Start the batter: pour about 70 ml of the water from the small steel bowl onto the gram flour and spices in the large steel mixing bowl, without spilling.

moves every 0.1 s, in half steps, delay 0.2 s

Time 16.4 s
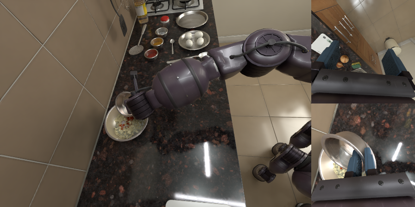C558 R459624335468579553592513537011e557574330 L612569215501600500562500422094e649553143

R501506508463500506500
R501506506465500507500
R501502506465500505500
R502500502463500504500
R500500502463500504500
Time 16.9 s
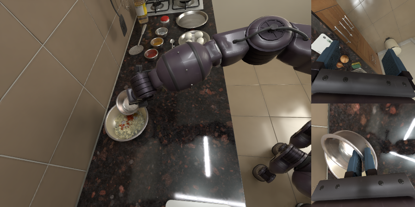C558 R459625337464590526591528530011e561572338 L612569215501600500562500422094e649553143

R500500500463500506500
R500502500465500505500
R502504498471500505500
R500504498478500504500
R500502500486500503500
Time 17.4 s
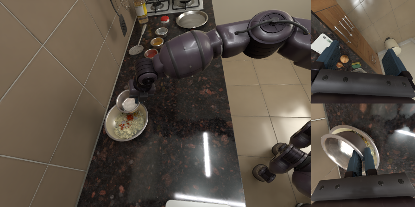C558 R459626337459591497589541520011e564573344 L612569215501600501562500422094e649553143

R500502500
hold
hold
hold
hold
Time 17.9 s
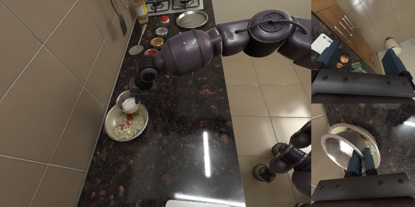C558 R459626336458590492589543517011e564573345 L612569215501600500562500422094e649553143

R510498501500502500500
R524498504500504500500
R545498510500506500500
R565498512500508500500
R585498514500512500500
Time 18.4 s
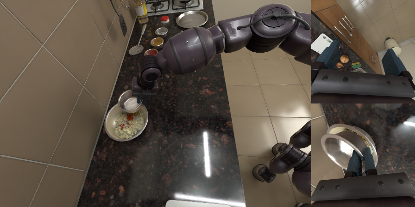C558 R462626337458590493589543515011e566571347 L612569215501600500562500422094e649554143

R597498516498514498500
R603498518498514498500
R603498520498514498500
R603498520500514498500e562424524
R603498520500514498500
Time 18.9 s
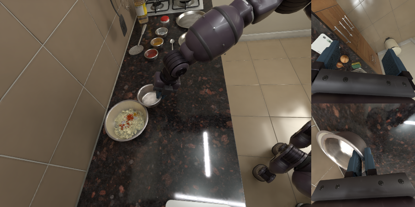C558 R485626341457590498590543505011e580553360 L612569215501600500562500422094e649553143

R603498518498514500500
R605500518500516498500
R603500518500516498500
R601504518500514498500
R597520518498512500500
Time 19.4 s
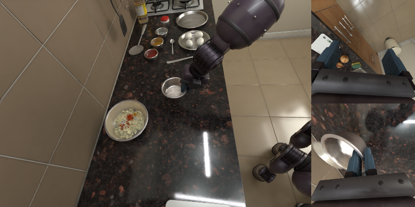C558 R512626345458591504590542492011e596534364 L612569215501600500562500422094e650553143

R589538517498512498500
R567562513498510498500
R542576506500506498500
R522574502
R508556501
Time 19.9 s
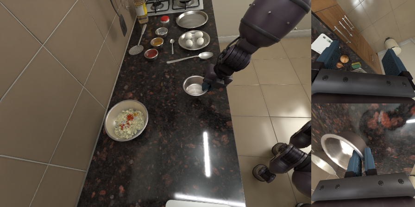C558 R533636349459591508589541483011e603525362 L612569215501600501562500422094e650553143

R502538500
R500524500
R500512500
R500504500
hold
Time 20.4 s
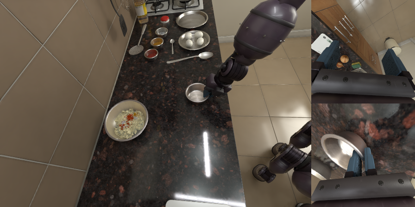C558 R534647350459591509589542482011e597533364 L612569215501600500562500422094e650553143

hold
R500504502498500498527
R502504502
R504498502
R510486499
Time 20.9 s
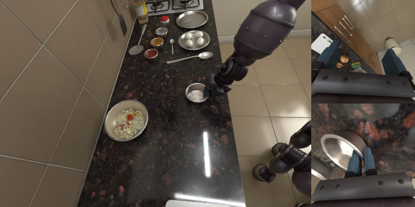C558 R535648350459591508589542482011e597533364 L612569215501600500562500422094e650553143

R514464497
R522444496500500500540
R525430494500500500540e550444487
R526422497500500500540e556438479
R524416496500500500528e557432469
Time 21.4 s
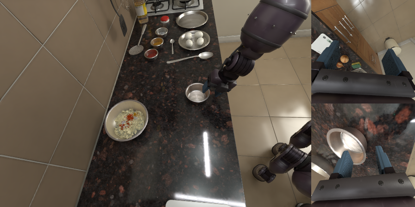C558 R538639349460591508589541482059e601527363 L612569215501600500562500422094e650553143

R522418496e553436467
R514440497
R506468499
R502484500
R504482498
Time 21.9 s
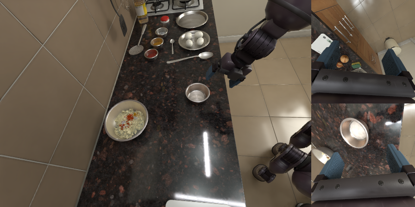C558 R544620348460591508589541482094e616511356 L612569215501600500562500422094e650553143

R506476501e534508525
R504478500502500500500e547532557
R500484500e549552571
R500488500e544560569
R500492498e531552551
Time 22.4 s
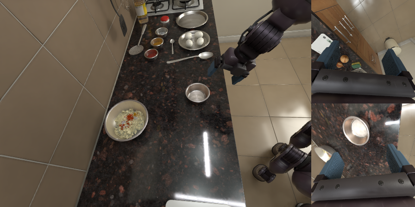C558 R545616348460591508590541482094e625516364 L612569216501600500562500422094e649554143

R500496500500500502500e516528526
hold
hold
hold
hold
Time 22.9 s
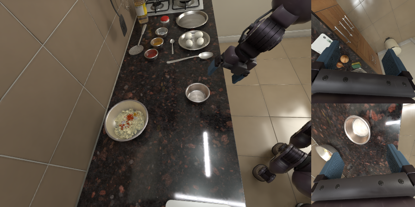C558 R545615348460591508589541482094e629523371 L612569215501600501562500422094e649554143

hold
hold
hold
hold
hold
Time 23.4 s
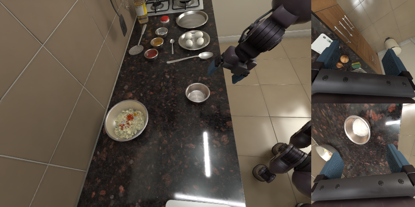C558 R545615348460591508589541482094e629523371 L612569215501600500562500422094e649554143

hold
hold
hold
hold
hold
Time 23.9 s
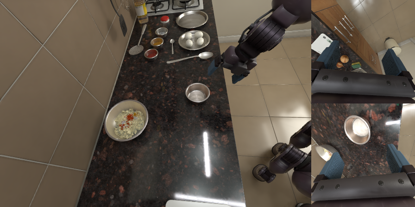C558 R545615348460591508589541482094e629523371 L612569215501600500562500422094e649554143

hold
hold
hold
hold
hold
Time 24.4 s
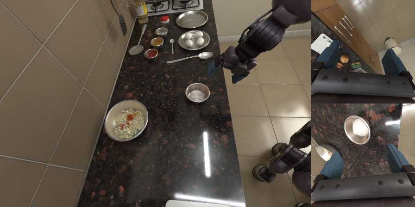C558 R545615348460591508589541482094e629523371 L612569215501600500562500422094e649554143

done
